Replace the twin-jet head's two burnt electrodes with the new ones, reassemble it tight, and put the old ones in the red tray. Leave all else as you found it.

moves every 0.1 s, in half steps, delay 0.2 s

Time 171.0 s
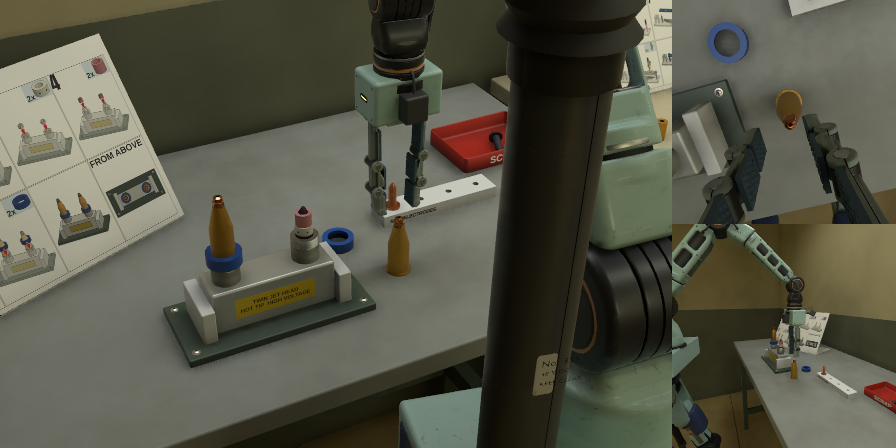C534 R515658509500600501591500542038e536539437

R414454452
R412476452
R412492454
R433512465
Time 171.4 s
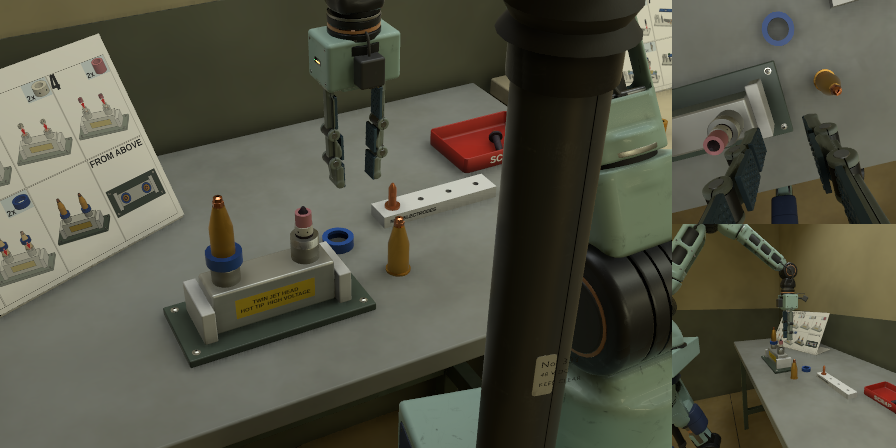C534 R498645499500600501591500542038e532535429

R463524480
R486520493
R496508498
hold
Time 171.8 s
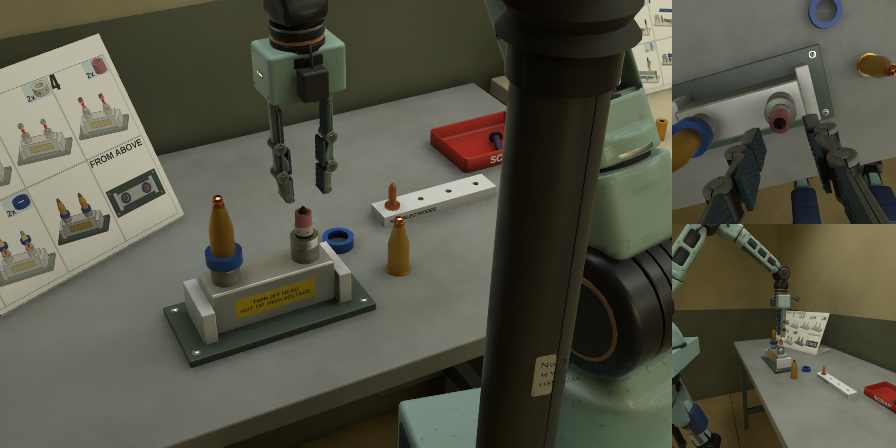C534 R486648493500600500591500542038e528536429

hold
R502512502
R502524500
R502532500
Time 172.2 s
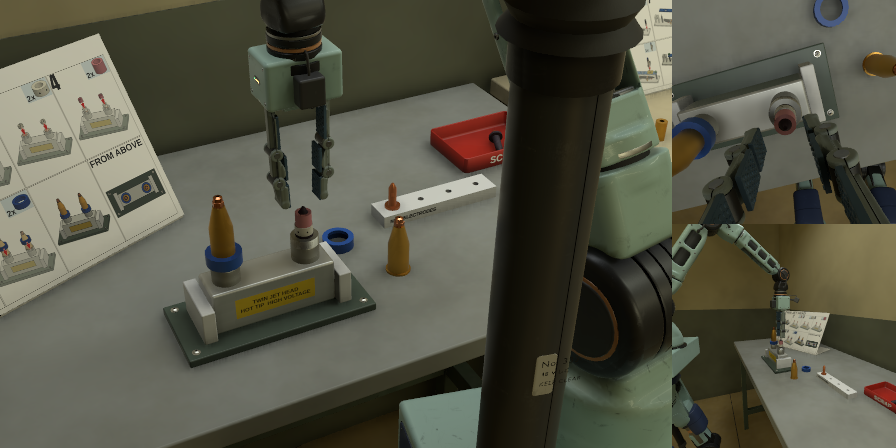C534 R486649493500600500591500542038e528537429

R502534500
R500526500
R500516500
R500506500
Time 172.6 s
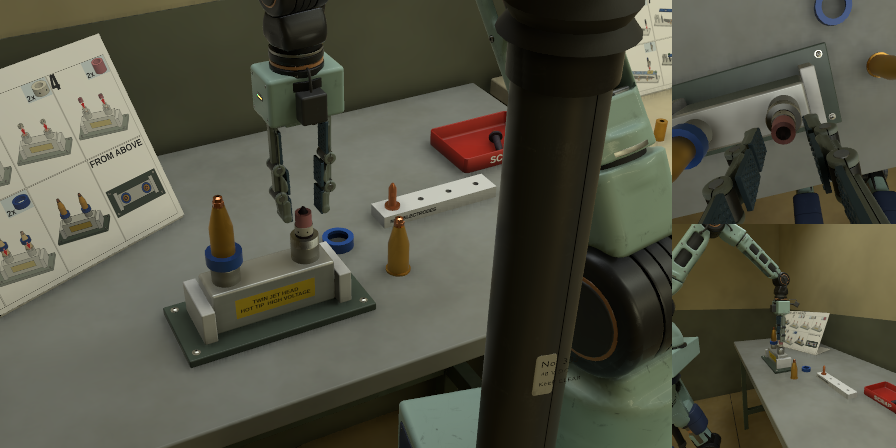C534 R486656493500600500591500542038e526539432

R500502500
hold
R500500500500500500474
hold
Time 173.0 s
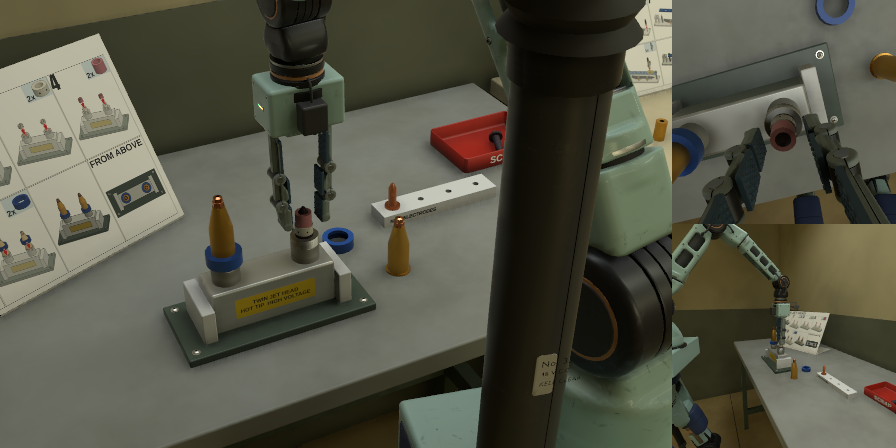C534 R486657493500600500591500542038e526539432

hold
hold
hold
hold
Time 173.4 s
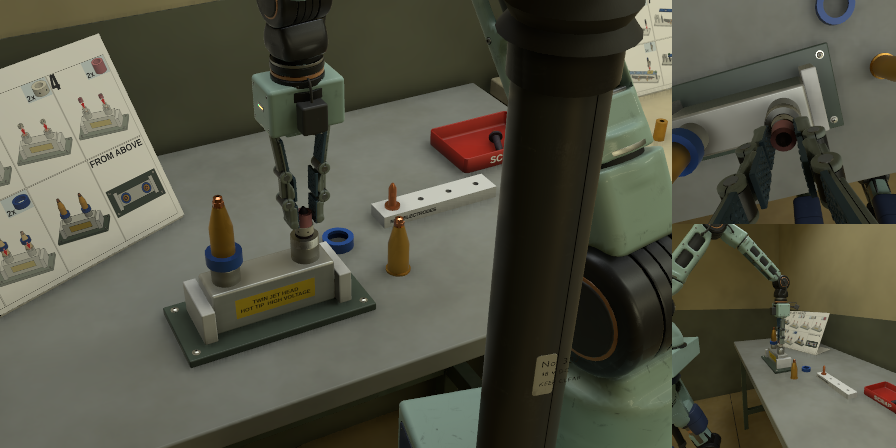C534 R486657493500600500591500542021e526539432

hold
hold
R500484500
R500466500
R506450500
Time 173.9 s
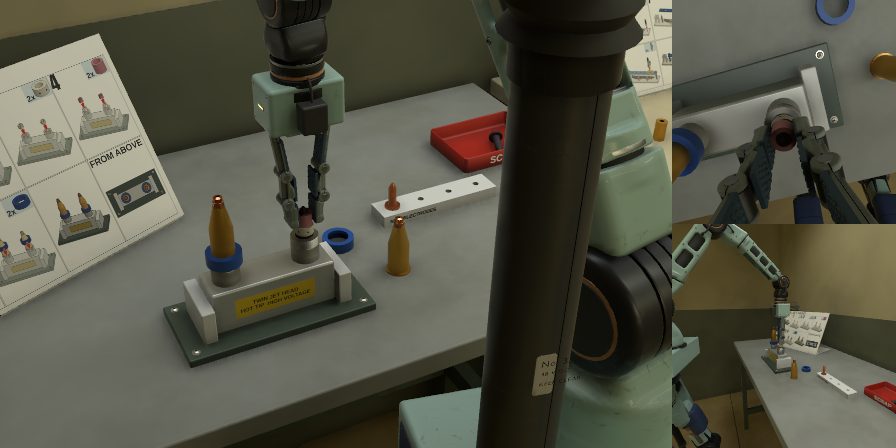C534 R486656493500600500591500542020e526538431

R518450503
R550466508
R578490513
R592518514
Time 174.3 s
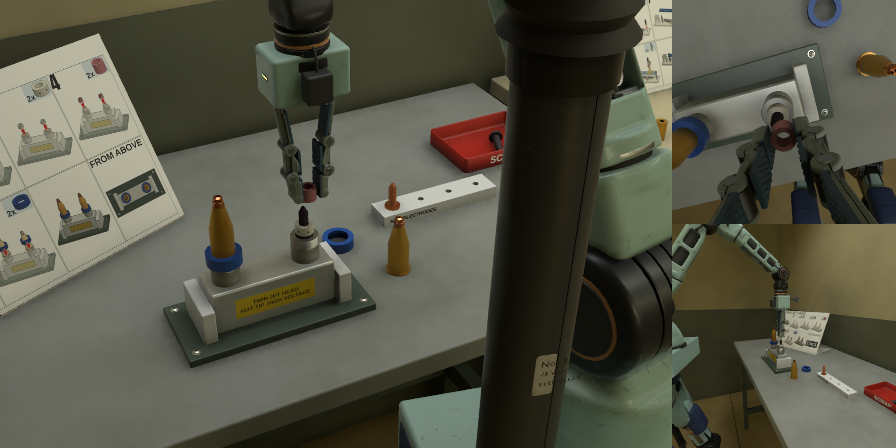C534 R491646494500600501591500542020e531535427

R592540514
R584558511
R576570511
R564584509
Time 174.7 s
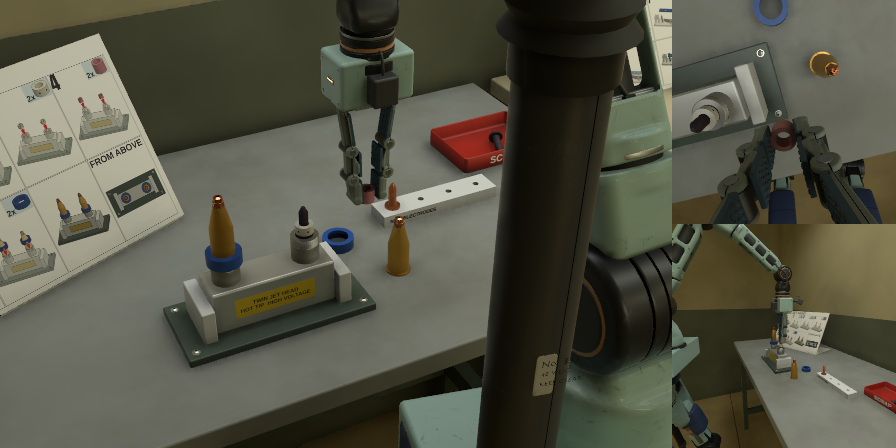C534 R511654497500600500591500542020e537534430

R548592506
R532596503
R522594503
R512572500
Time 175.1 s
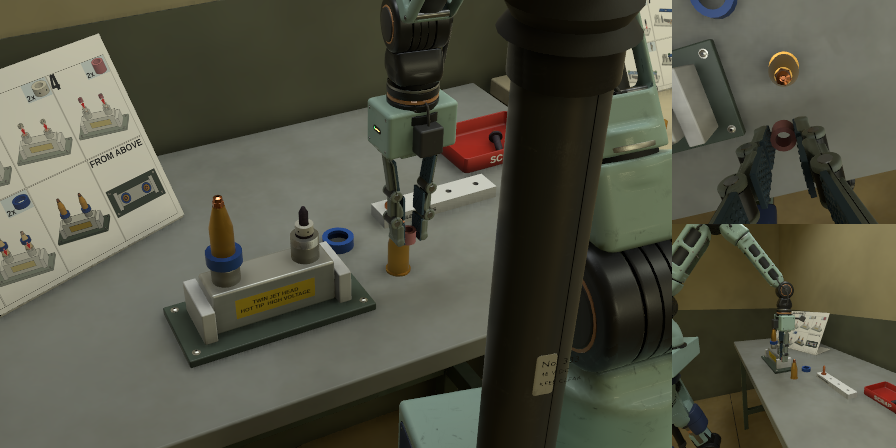C534 R522676498500600500591500542020e537540440

R504544500
R502520498
R500506500
hold
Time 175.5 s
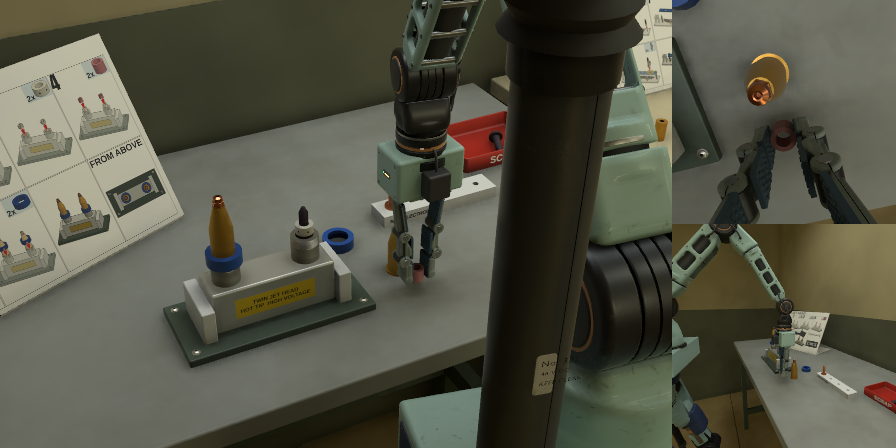C534 R524685498500600500591500542020e536546447

hold
R500510500
R500520500
R500520500
R500514500500500500517
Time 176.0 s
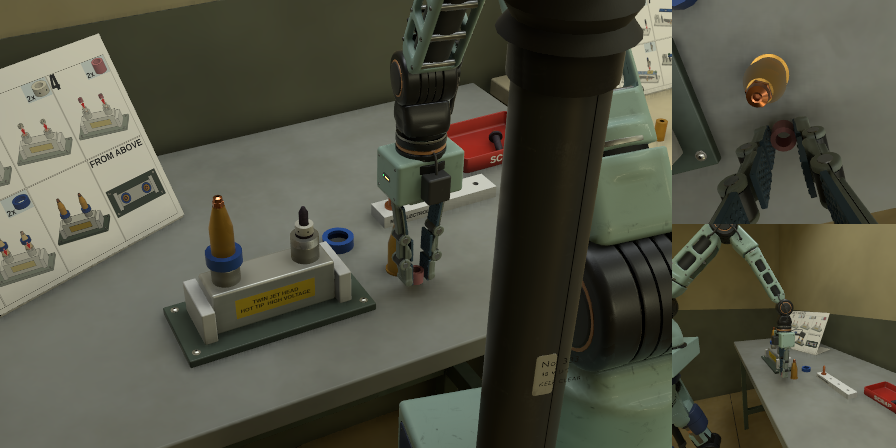C534 R524686498500600500591500542020e536547448

hold
R500502500
hold
hold
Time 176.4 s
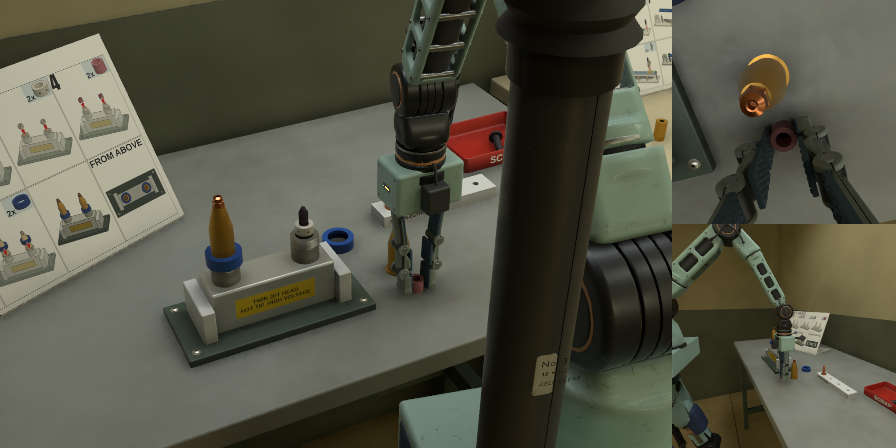C534 R524689499500600500591500542033e535548449

hold
R500478500
R500452500
R494422500500500500505
